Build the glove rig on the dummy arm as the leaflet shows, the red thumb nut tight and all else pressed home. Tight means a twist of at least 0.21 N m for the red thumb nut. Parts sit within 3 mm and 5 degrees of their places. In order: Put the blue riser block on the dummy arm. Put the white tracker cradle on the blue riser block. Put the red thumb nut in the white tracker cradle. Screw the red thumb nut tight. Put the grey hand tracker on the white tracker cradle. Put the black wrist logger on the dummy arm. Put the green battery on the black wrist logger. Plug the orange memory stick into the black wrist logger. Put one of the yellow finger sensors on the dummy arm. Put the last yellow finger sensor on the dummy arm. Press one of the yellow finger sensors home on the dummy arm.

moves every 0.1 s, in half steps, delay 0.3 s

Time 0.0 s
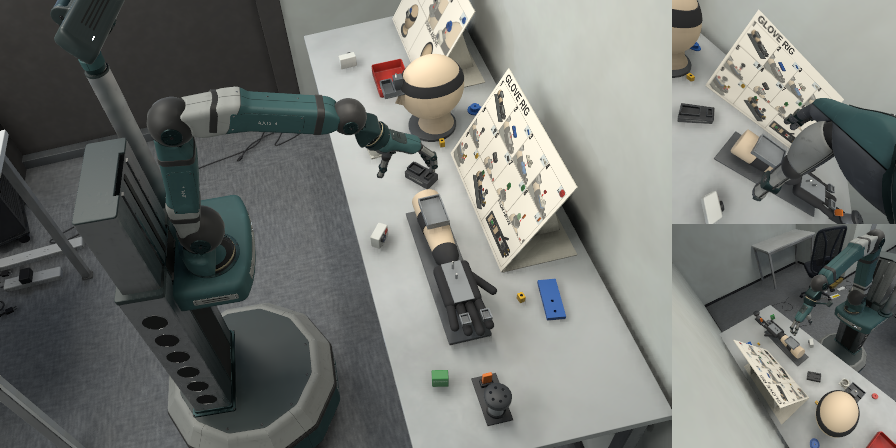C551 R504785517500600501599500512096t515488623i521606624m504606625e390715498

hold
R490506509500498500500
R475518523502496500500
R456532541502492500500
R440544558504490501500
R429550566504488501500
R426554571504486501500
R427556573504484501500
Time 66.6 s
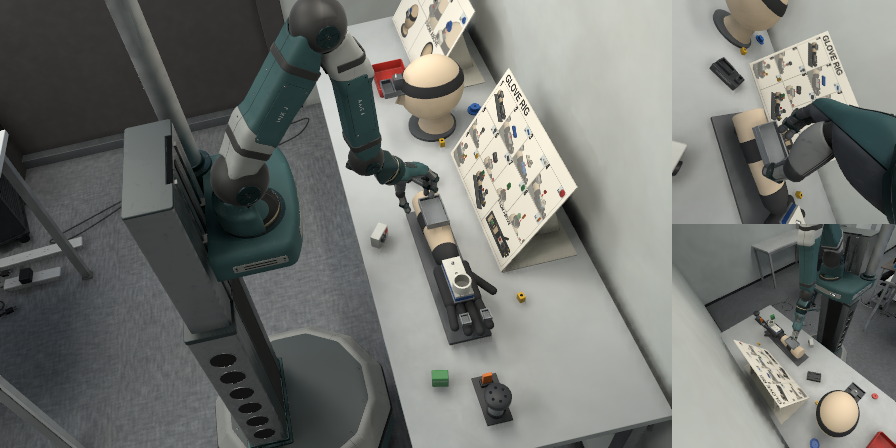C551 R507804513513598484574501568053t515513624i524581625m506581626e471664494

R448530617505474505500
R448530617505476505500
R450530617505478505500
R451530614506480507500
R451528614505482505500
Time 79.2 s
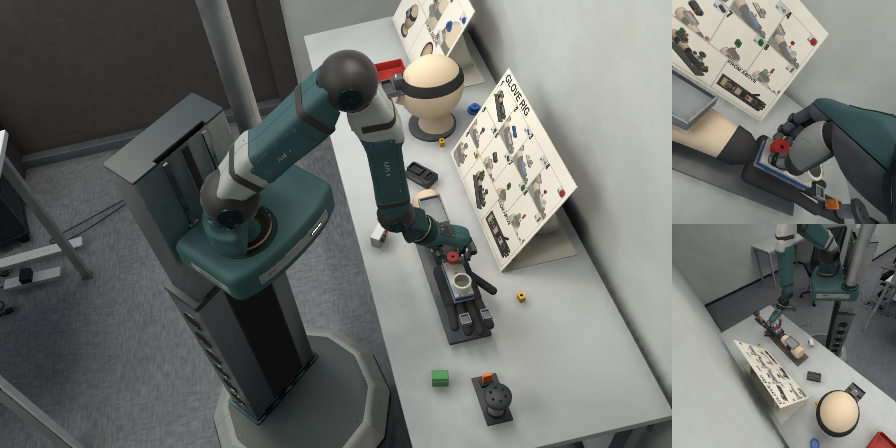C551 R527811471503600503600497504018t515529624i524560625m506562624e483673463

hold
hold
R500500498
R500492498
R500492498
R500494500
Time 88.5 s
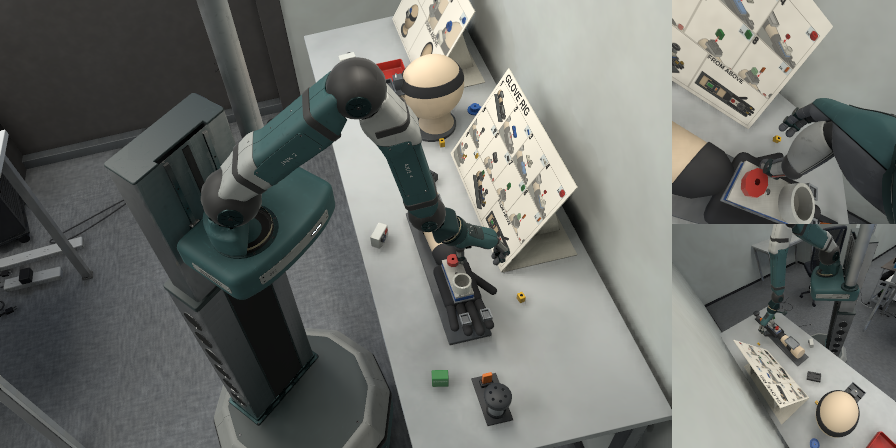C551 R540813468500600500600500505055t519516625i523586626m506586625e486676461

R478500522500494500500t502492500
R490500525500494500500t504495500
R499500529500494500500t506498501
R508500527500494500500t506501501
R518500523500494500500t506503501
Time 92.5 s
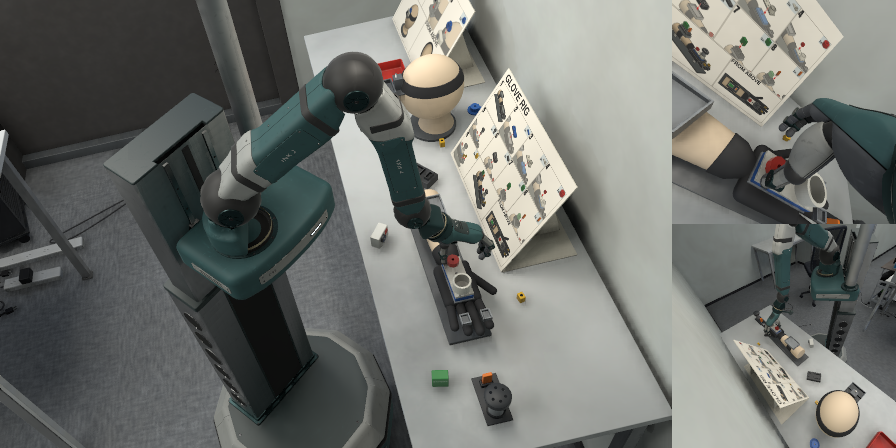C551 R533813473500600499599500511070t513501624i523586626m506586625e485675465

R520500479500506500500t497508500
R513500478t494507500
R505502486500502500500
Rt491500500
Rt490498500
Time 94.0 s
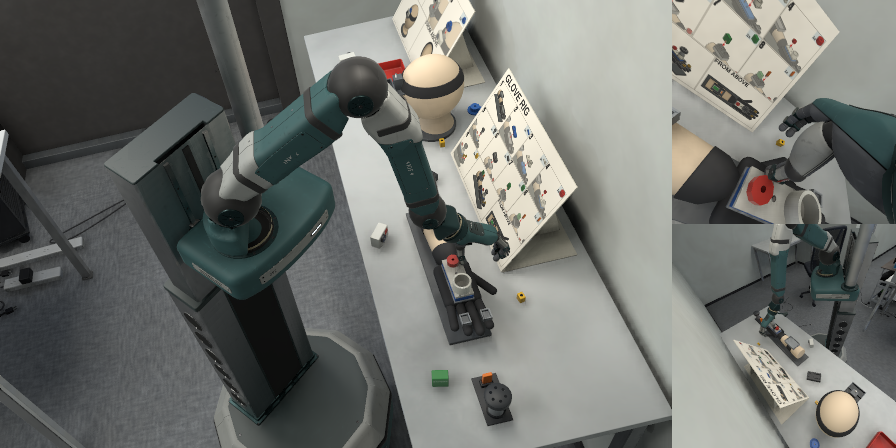C551 R541813471500600500600500508059t511512625i523586626m506586625e486676463

R465502492t503487499
R465502500500500502500t505488500
R472502496t507492500
R481500488500502500500t508497500
R489498486500504500500t503504500
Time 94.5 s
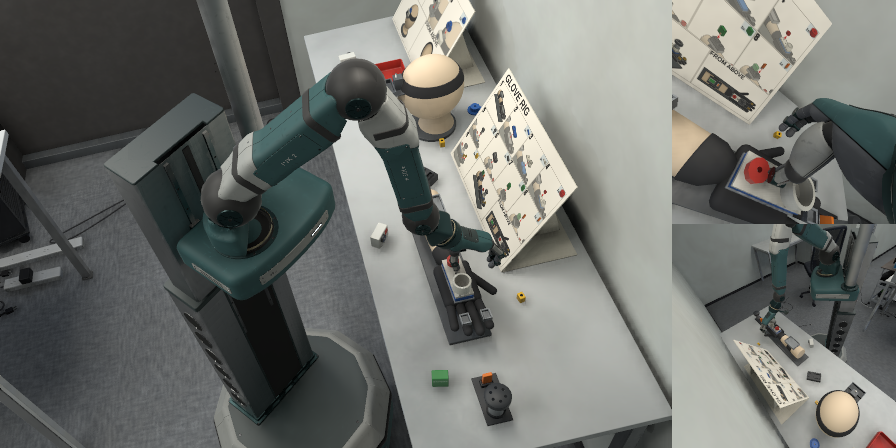C551 R537813467500600500600500505064t509507624i523586626m506586625e486676461

Rt500507501
Rt498507501
hold
R498500500498498500500t499503500i500497500m500497500
R482500519483468496500t500511500i500489500m500488501
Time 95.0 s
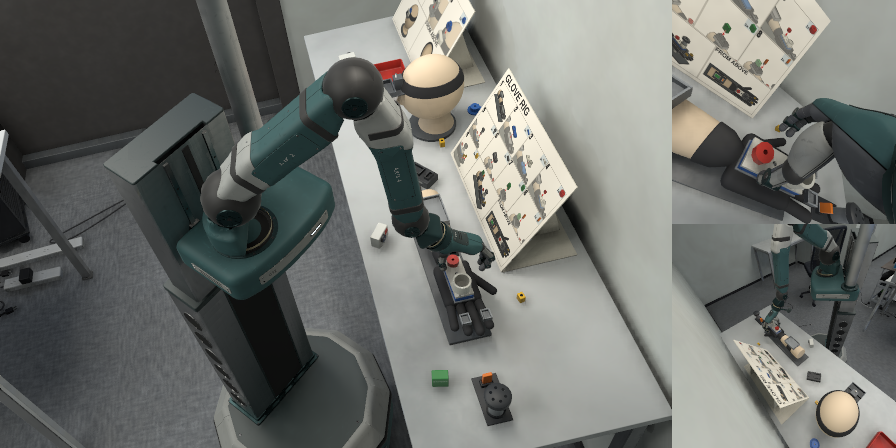C551 R532813466500600500600500504068t517503624i523586626m506586625e485675460

R460502540461432491500i500489500m500488500
R460502538449420483500t500511500i500495500m500495500
R476502522449426477500t500503500i500496500m500497500
R490502509467452481500t500503500
R497502505486480491500t500502499i500497499m500497499
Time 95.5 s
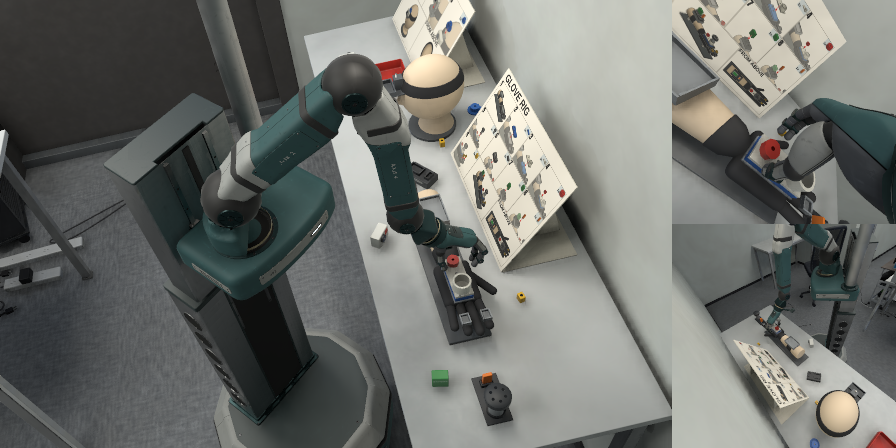C551 R528813470507598482594500534045t516516625i523576626m506575625e484674465

Rt500502500i500499500m500499500
hold
hold
hold
hold
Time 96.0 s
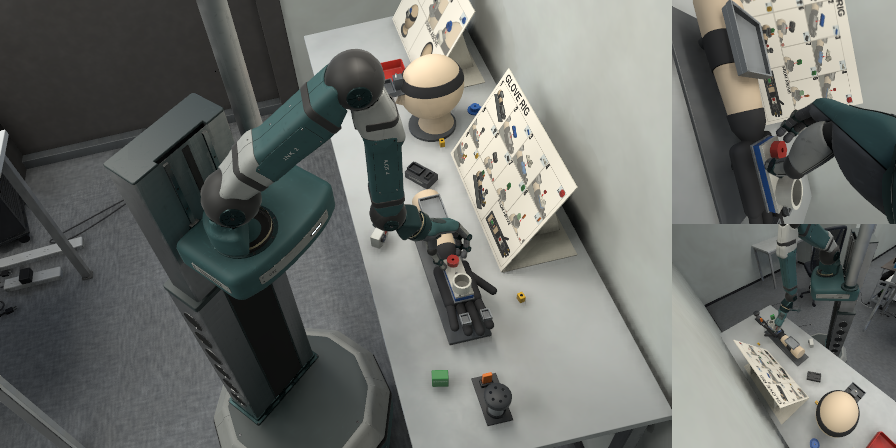C551 R526813471524591467580500560038t516520625i523573626m506573626e485676467

R500498498t500505500i500494500m500494500
R499496496500502502500
R499496496502504501500t499506500i500494500m500494500
R500498498502504501500t499505500i500499500m500494500
R500500498505506503500t500505500m500494500
R501500498508512506500t500501499i500499499m500494499
R505498495519528512500t501506499i500495499m500497499
R506498492531544517500t502516495i499490497m500492496
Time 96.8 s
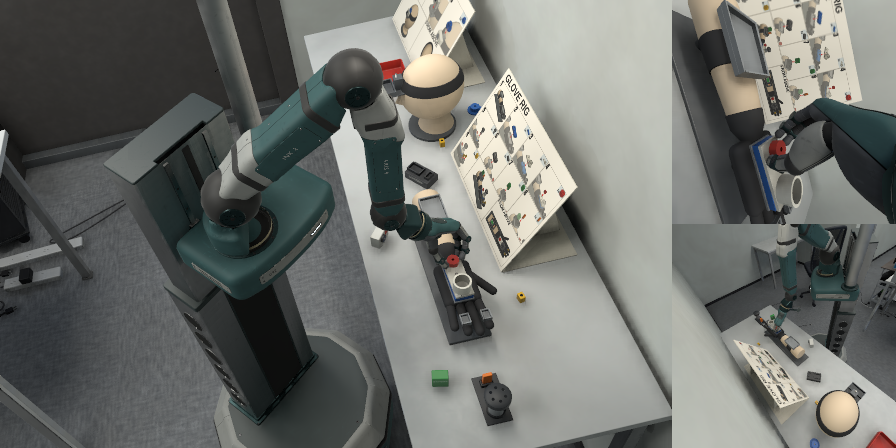C551 R526813471523592468581500558027t515526625i524569626m506566626e485675467

R504498493539556515500t503526491i498486496m499488494
R504498491540560513500t502528489i498488496m499486493
R504498491541562509500
R502498491542562502500t501523492i499491498m499487495
R500500490543562498500t500521493i499493498m500489496
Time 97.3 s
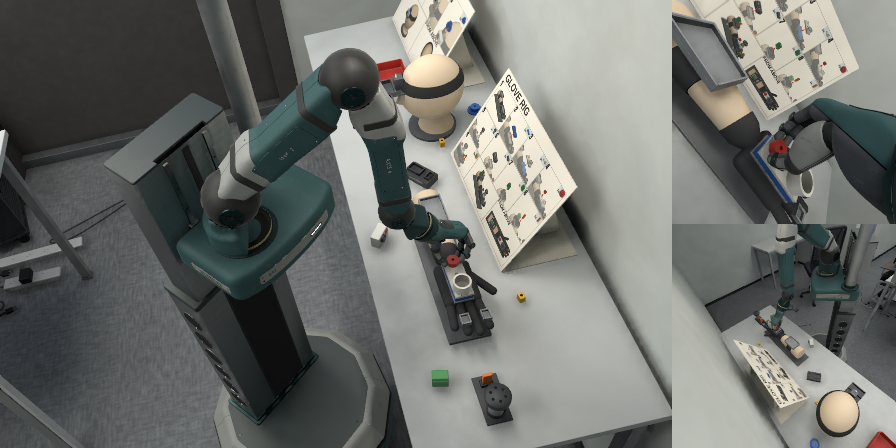C551 R526813470504599488596499526019t516530624i523562624m506564625e483673464

R498500490544560494500t500518494i500494498m500490497
R496502491543554490500t500522492i499493497
R494502491538548487500t500525491i499491497m499488496
R495502495524528490500t501528489i498490497m499487495
R497500497509512496500
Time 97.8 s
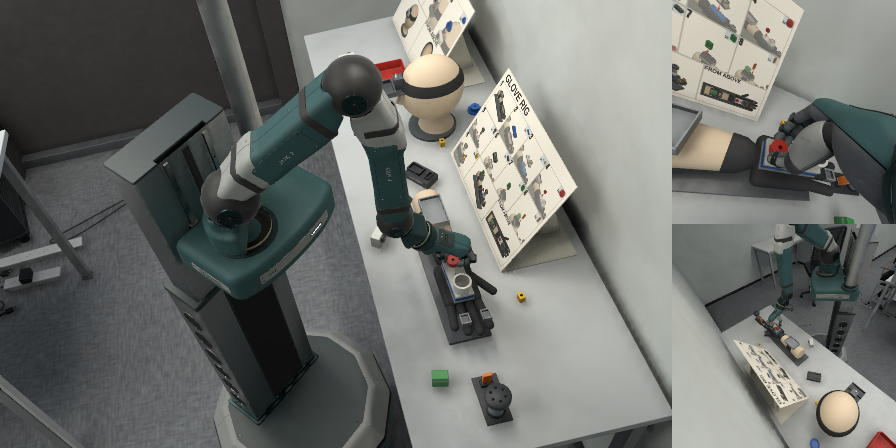C551 R527813470505598521597500477019t516529624i523562625m507563624e485675461

R498500499
hold
Rt500521493i499493497m500491497
Rt500507498i500498499m500497499
R498500499499498502500t500499500i500501500m500501500
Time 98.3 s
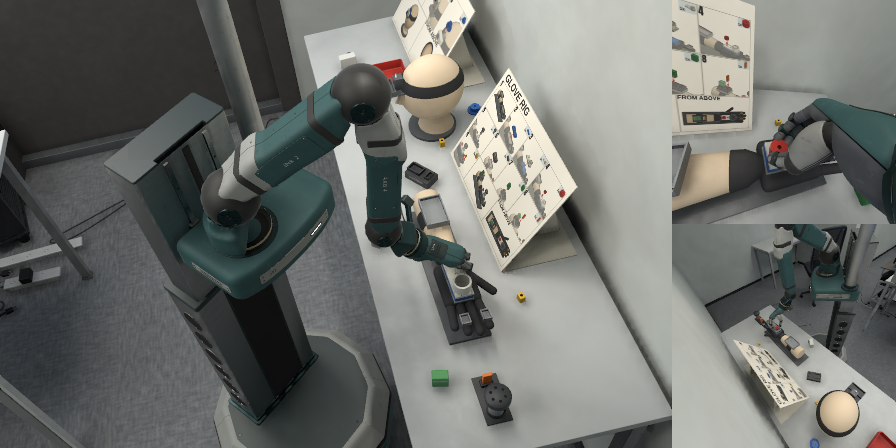C551 R527813469518591536590499456019t516529624i524562625m506563624e488678460

R500500498495494503500t500497500i500503500m500503500
R500498500489488505500t499496500i500505500m500505500
R501498506473466508500t498492499i500510500m500509500
R505498511458444512500m500507501
R503498512447430511500t499496500i500505500
R500498510446424505500t499500501
R498500511446422497500
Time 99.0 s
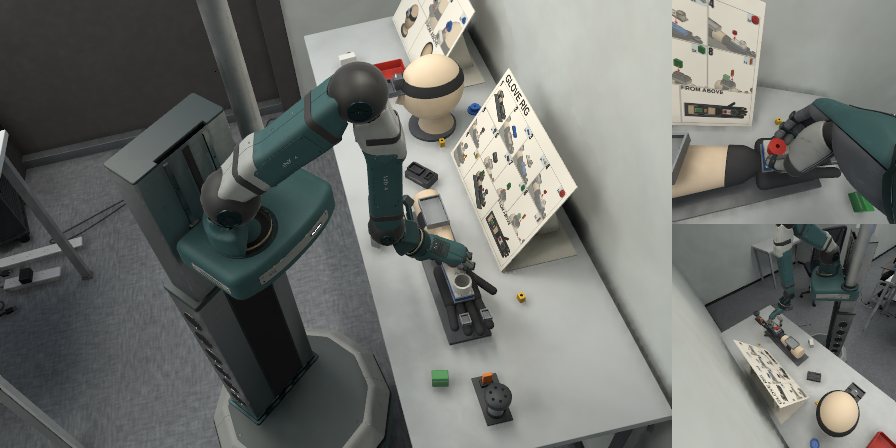C551 R526813469511595529594499466030t516523624i524568625m507569624e486676460

R496502511448424488500t500501500
R494502510448428482500
R492502508454436478500
R493502506472460484500
hold
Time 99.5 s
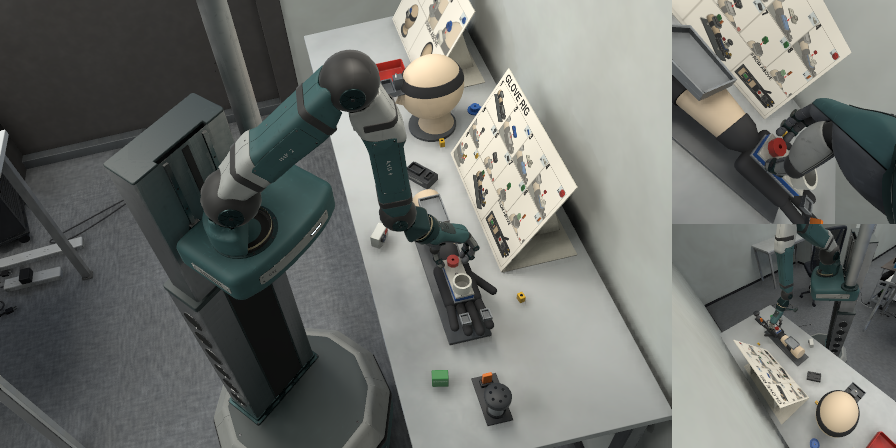C551 R527813470506598484595499532038t515520625i524573625m507573625e484674464

hold
hold
Rt500505500i500496500m500495500
R500500500502502501500
Rm500495500
R501500498502504501500t500504500i500496500m500495500
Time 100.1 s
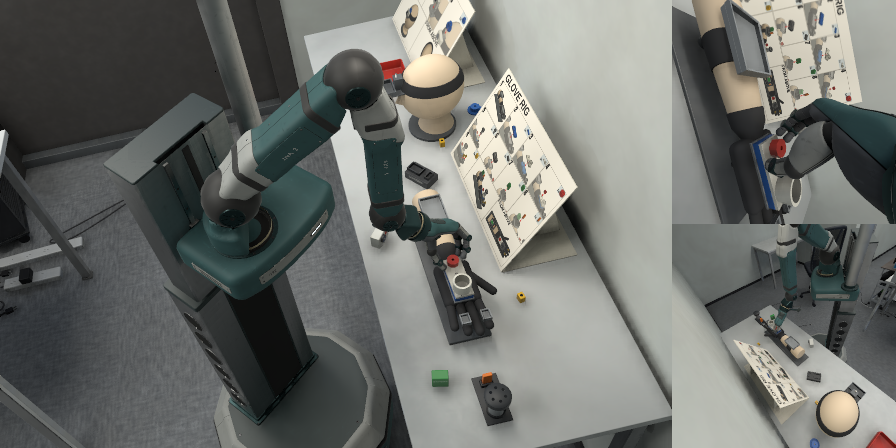C551 R526813470524591467581500559038t515520624i524573625m507573625e485675467

R501500498505506503500t500504500m500495500
R501500498508512506500t500504500i500496500m500495500
R503498497519526512500t500499500i499496500m499500500
R504498493531544517500i499495500
R506498490539556515500i500496501
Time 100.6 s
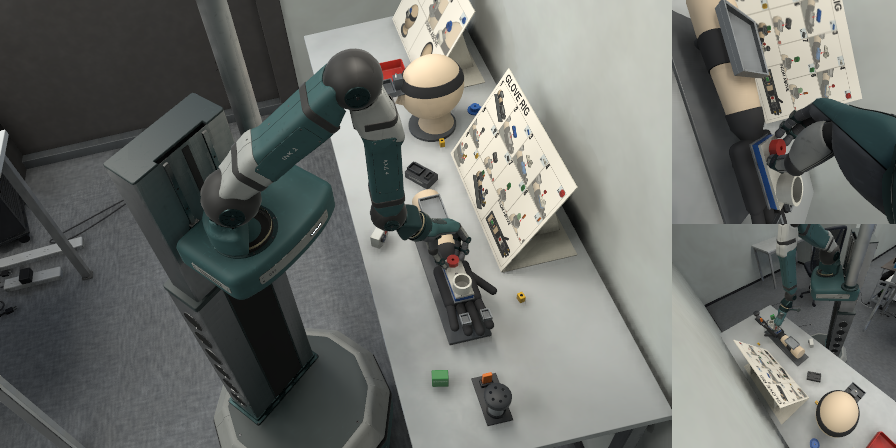C551 R526813471522592469582500557026t515526624i524569625m507565625e485675467

R504498491542560513500i500496500
R502498491543562508500t501511497i499496498m500495498
R502500491542562504500t502522494i498492497m500490496
R500500490543560498500t503528490i498488495m500486494
R497500488542558494500t502523492i498490496m500488495
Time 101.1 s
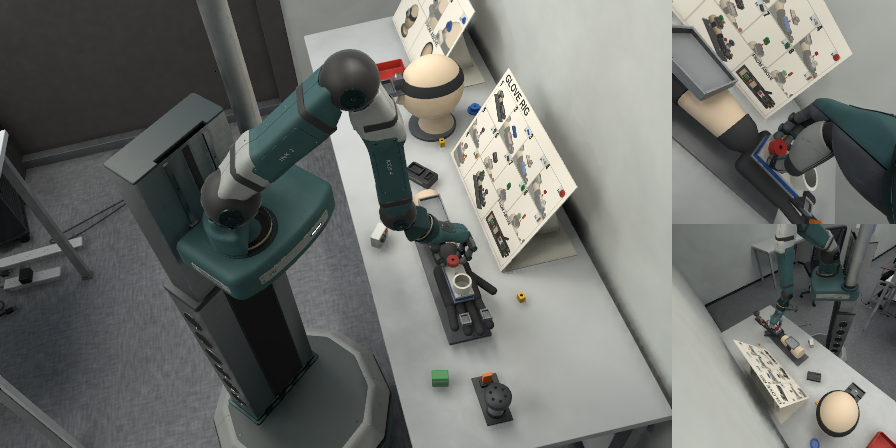C551 R527813470502600491598500521025t515525624i524564626m506566625e483673464

R498500490542554488500t503524491i498489496m500488495
R496500491538548487500t502521493i498490497m500489496
R496500493524530490500t503524491i498489496m500488496
Rt503525491i498488496
Rt503526490
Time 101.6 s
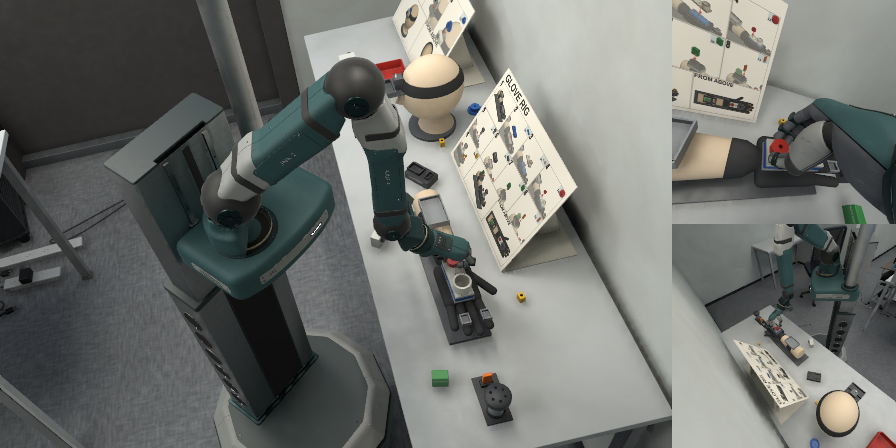C551 R527813470510596528595500468019t515530624i524563625m506564624e486676461

R500498498500500500500
Rt502520494i497491497m499491497
Rt501507498i499497499m500497499
R501498498498498500500t500499500i500501500m500501500
R501498498495494503500t500497500i500503500m500503500
R500498500489488505500t500496500i500505500m500505500
R501498506473468508500t500493500i500510500m500509501
R504498509458446512500i499508500m500506501
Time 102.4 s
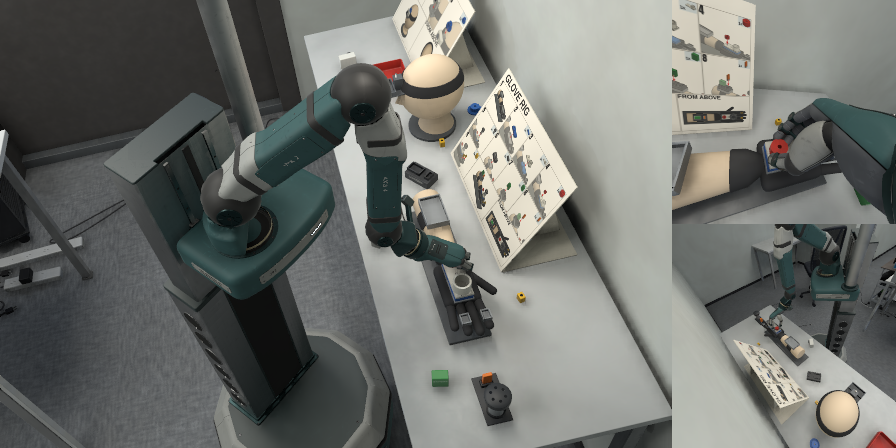C551 R527813469517592535590500456022t515527624i525564626m506565624e487677460

R505498511447430509500t500496500i499504500
R500498510445424503500t500499500
R498500511446422497500
R496500511446424490500
R494502510448428482500
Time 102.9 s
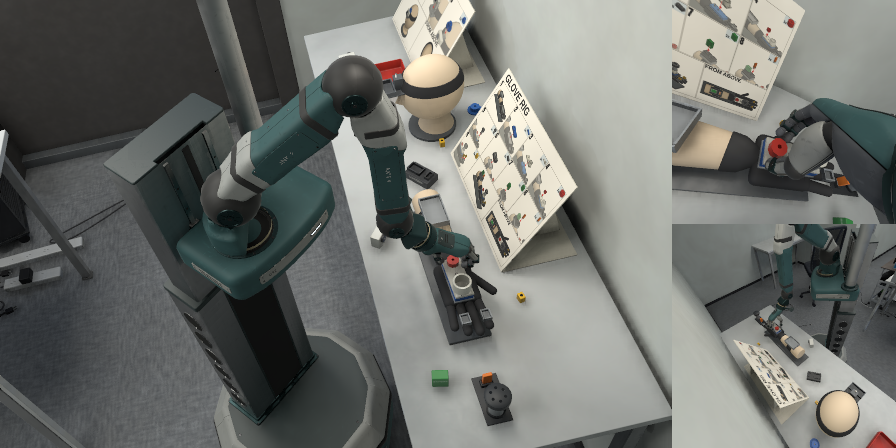C551 R527813470502599512600499490038t515520624i524573626m506573625e484674462

R492504508454436478500
R493502506472460484500
hold
hold
hold
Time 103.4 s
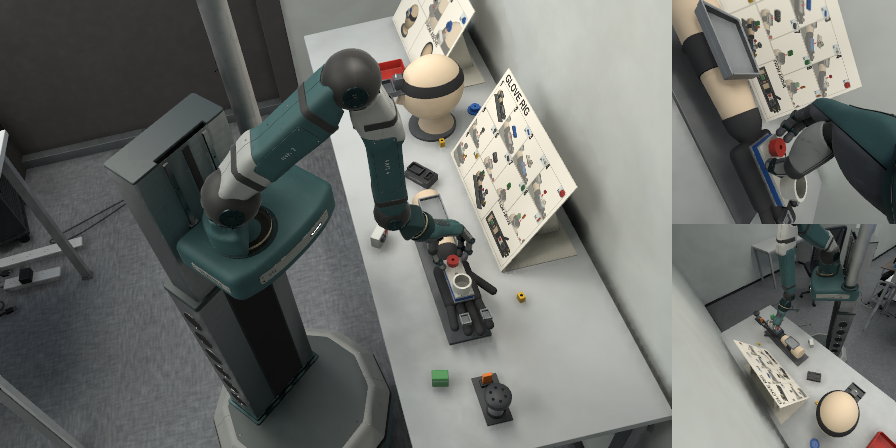C551 R526813470522592468582500557038t515520624i524573625m506573625e485675467

Rt500505500i500495500m500495500
R500500498502502501500
R500500498502504501500t500505500i500494500m500495500
R500500498502504501500t500504500i500494500m500495500
R500502498505506503500t500504500i500494500m500495500
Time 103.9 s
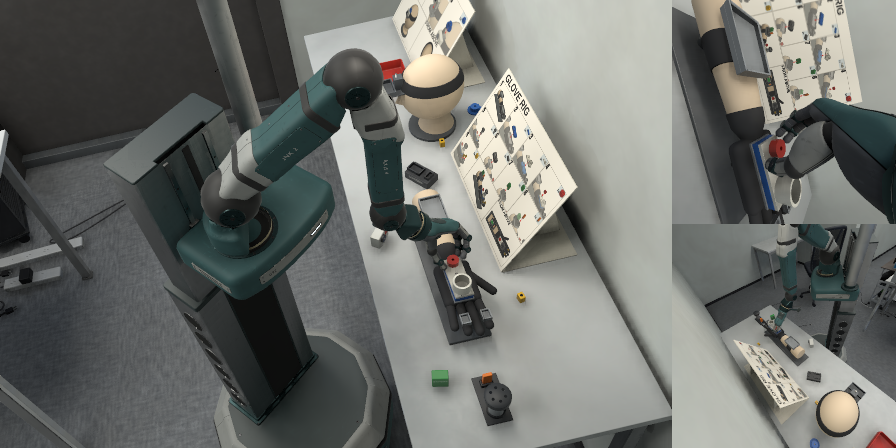C551 R526813471524591467581500559033t515523624i524570626m506570625e485675467

R501502498508512506500t500504500i500493499m500495500
R503500495519528512500t500499500i500492499m500501500
R504500493531544517500m500501500
R506500490539554517500t501505499i499498499m500496499
R504498491540560513500t501517496i498493498m500490497
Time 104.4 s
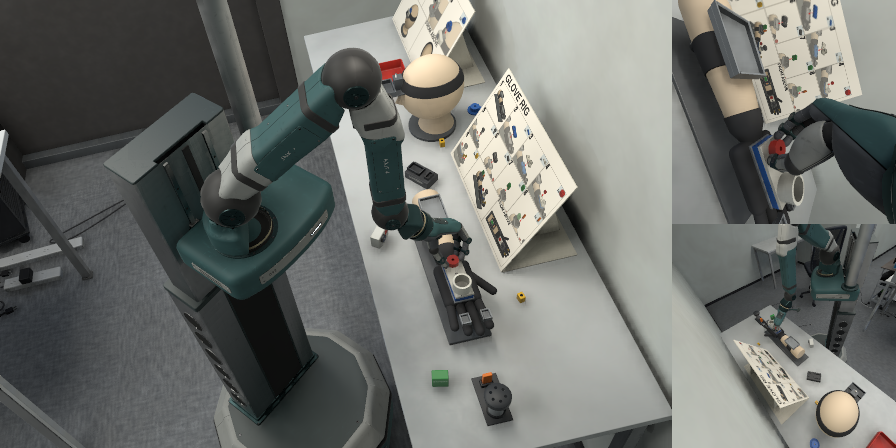C551 R526813471518594471585500553022t515527624i524564626m506565626e484675466

R502498489543562508500t503526491i497488495m499486494
R501498487544564504500t504528490i497486495m499485494
R501500487543562498500
R499500486544560494500i497486495m499485494
R497500486543556490500t506527490
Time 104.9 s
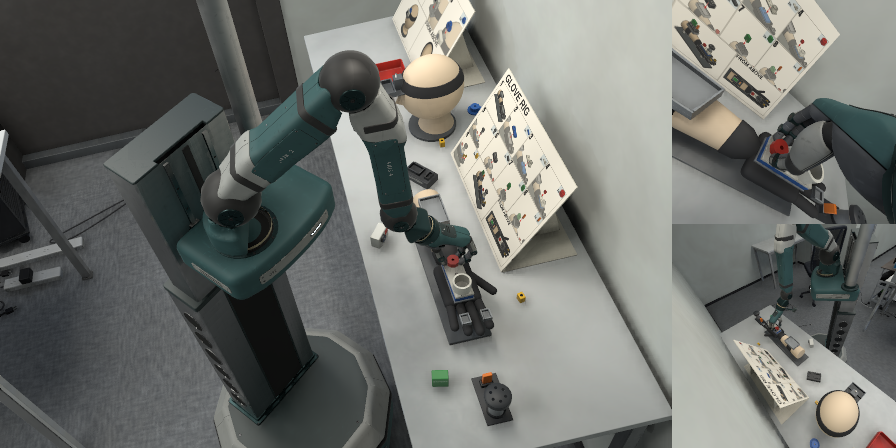C551 R526813470500600503600500504019t513530624i525561625m506565625e483673463

R495500489538548487500
R496500491524530490500
R498500492511514495500
Rt508528489
hold
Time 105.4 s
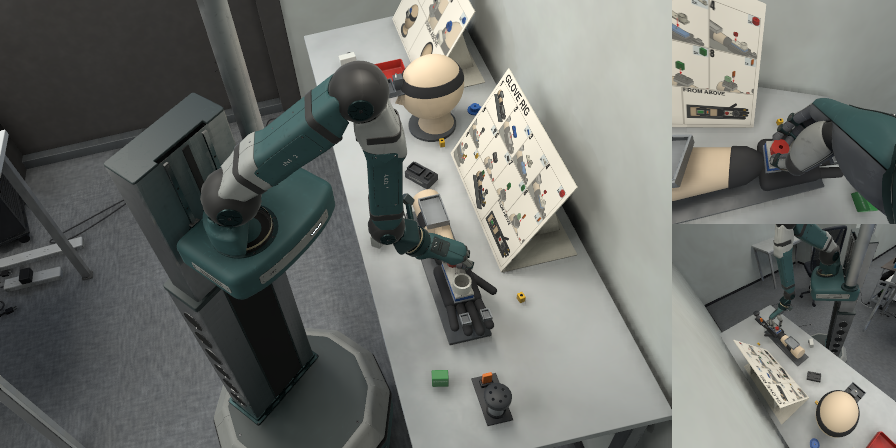C551 R527813470517592535590500457018t512529624i525561626m505564625e487678460

R499500496500500500500t507522493i497489496m500490496
Rt502508499i499496499m500496499
R499498496498498500500t500499500i500501500m500501500
R499498496494494501500t500497500i500503500m500503500
R500500500489488505500t500496500i500505500m500505500
R503498505473468508500t502491499i500512499m500510500
R504498507458446512500t503494500i499511499m500507500
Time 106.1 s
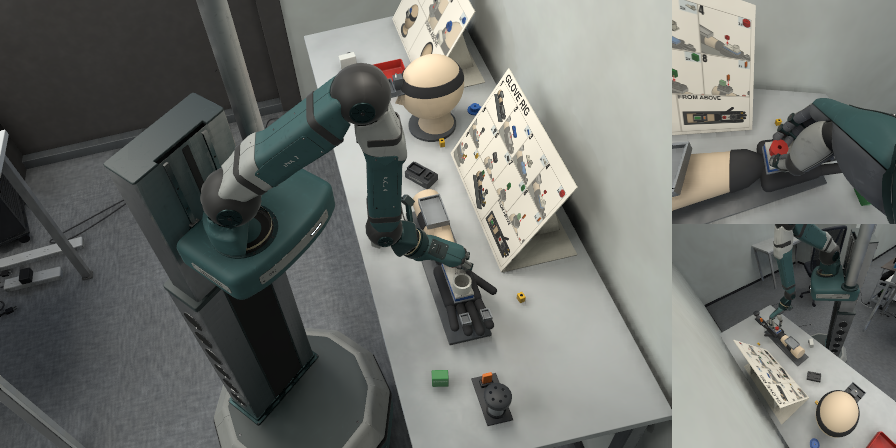C551 R527813469518592536590500456021t511527624i525562626m506564625e487678460

R504498509449432510500i499506500
R500498510446426505500
R498500511446422497500t501501500i500499500
R496502511446422488500i500499500
R494502510450428481500
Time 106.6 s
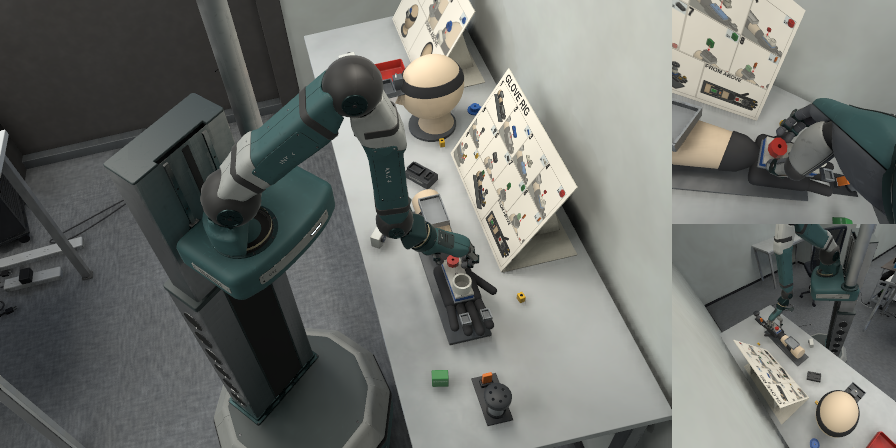C551 R527813470502599512600499490039t514520624i524575625m506573625e484674462

R492502508454436478500
R493502506472460484500
hold
hold
hold
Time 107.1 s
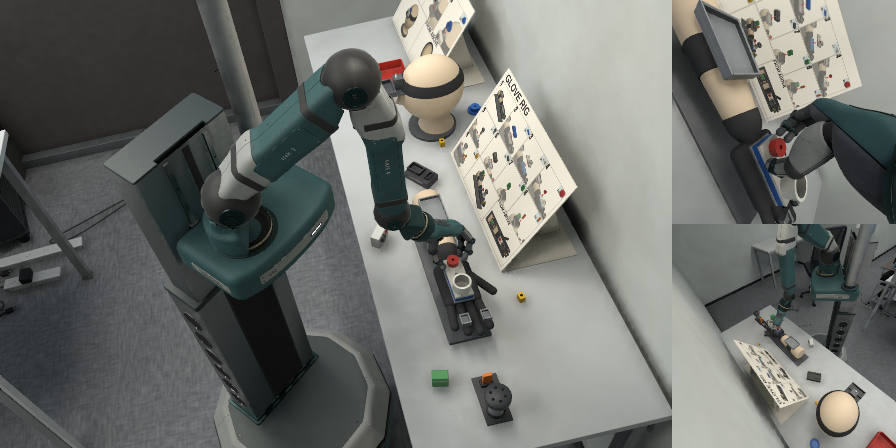C551 R526813470522592468582500557038t515521624i524573625m506573625e485675467

Rt500504501i500495500m501496501
R500500500502502501500
Rt500505500i500494500m500496500
R502500500502504501500t500506500i500494500m500494500
R501500498505506503500t500506500i500494500m500494500
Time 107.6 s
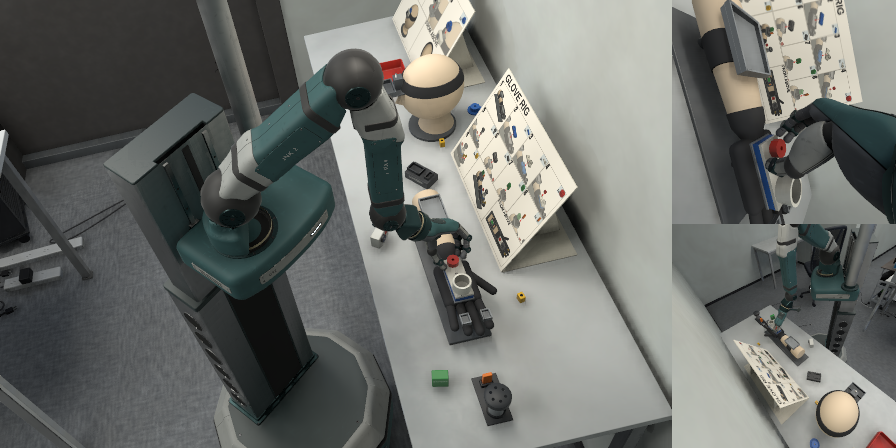C551 R526813471524591467581500559034t515522625i524571626m506571625e485675467

R501500498508512506500t500505500i500493500m500495500
R503500495519528512500t500500499i500492499
R504500493531544517500i500492499m500499499
R506500490539556515500t501504499i499497499m500498499
R504498489540560513500t502516497i498494498m500494498
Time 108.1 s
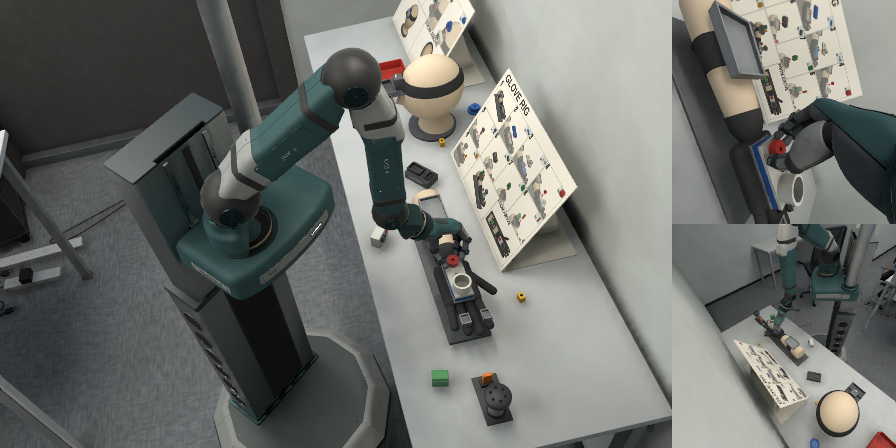C551 R526813471516595473587500550023t514527625i525564626m507565626e484674466

R502498489541562509500t503526492i497490496m499489496
R502498489542562502500i498489496
R500498490543562498500t505524492i498488496m499487495
R499498488544560494500t508526491i498488496m499485494
R497500486543556490500t510528489i497488495m499483493
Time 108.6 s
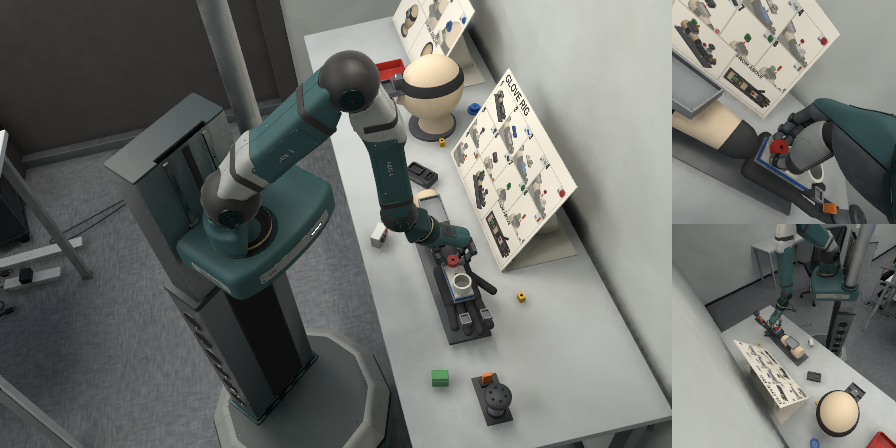C551 R526813470500600503600500504018t512530624i524561625m507565625e483673463

R495500487538548487500t512528489
R496500491524530490500
Ri497488495
hold
Rt514528490i497487495
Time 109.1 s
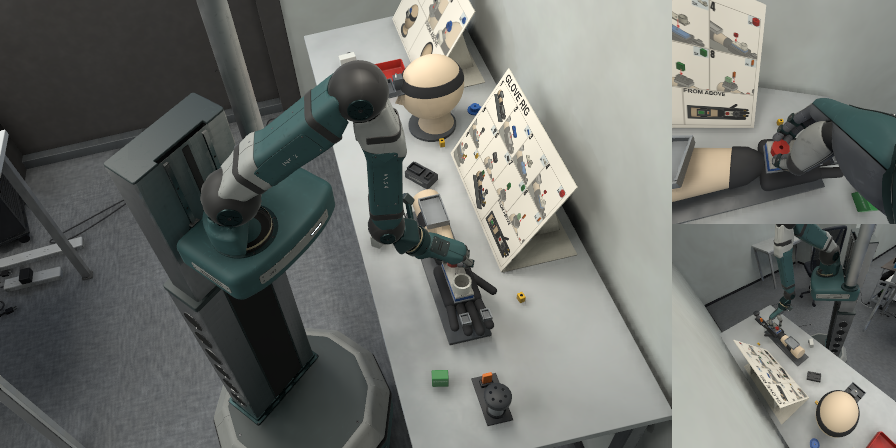C551 R527813470516592535591500458017t509531624i524560625m508566625e487677461

Rt511522493i498490496m498487495
Rt504507499i499497499m499495499
R499498494498500500500t499499500i500501500m500501500
R499498494496496501500t500497500i500503500m500503500
R500500498491488504500t500496500i500505500m500505500
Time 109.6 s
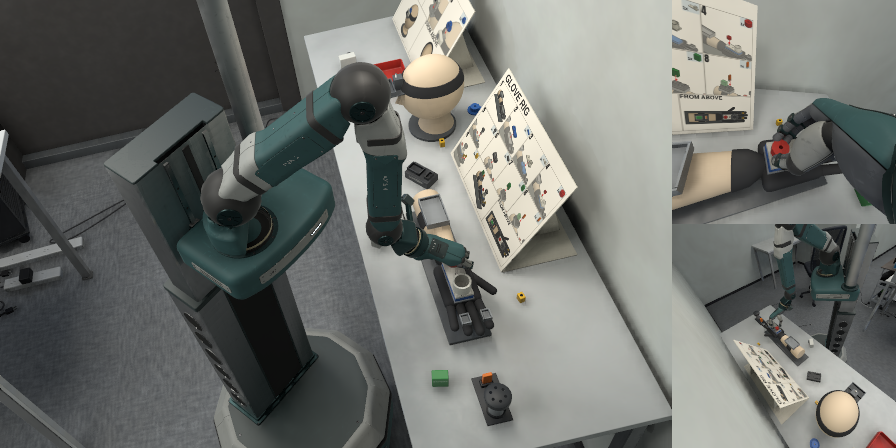C551 R527813470517592536590500456018t509530624i524560625m507566625e487678460

R503498503473468508500t503491500i500512500m500510500
R504498507458446512500t505492500i500512499m499506500
R504498509447430509500t505495500i499508499
R502498510445424503500t503499500i499501500m499499500
R498500509446422497500
